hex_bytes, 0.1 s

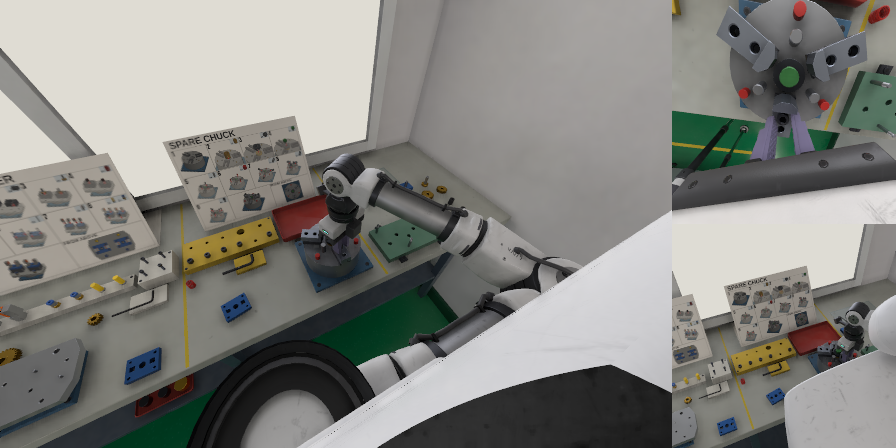R 14 482 350, 0 100 0, 67 0 74, 21. Base. Head -26 49. Camera 1459, 0 75 66, 100 0 0

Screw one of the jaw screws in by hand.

800800800800800800FFF800800800800800
